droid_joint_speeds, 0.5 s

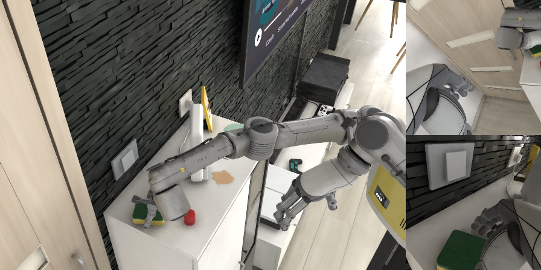R joints 95 24 -72 30 -131 107 -43, 827 -218 31, 39 -16 -91, -38 -92 0, 89, tips 10 -1 134, 25 104 135, 6 103 135, -11 104 131. L joints 124 63 -73 97 -83 94 -117, 518 98 310, 0 0 -100, -100 0 0, 104, tips 9 10 133, 25 -112 135, 6 -113 135, -11 -113 131. Torso joints 806. Camera 878 534 987, -21 -72 -66, -96 29 0

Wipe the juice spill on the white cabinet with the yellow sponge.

[0.00, 0.00, 0.00, 0.00, 0.00, 0.00, 0.00, 0.46, 0.006, 0.033, 0.000, 0.000, -0.037, 0.000, 0.000, -0.035, 0.000, 0.000, -0.035, 0.000, 0.00, 0.00, 0.00, 0.00, 0.00, 0.00, 0.00, 0.00, 0.000, 0.000, 0.000, 0.000, 0.000, 0.000, 0.000, 0.000, 0.000, 0.000, 0.000, 0.000, 0.000]
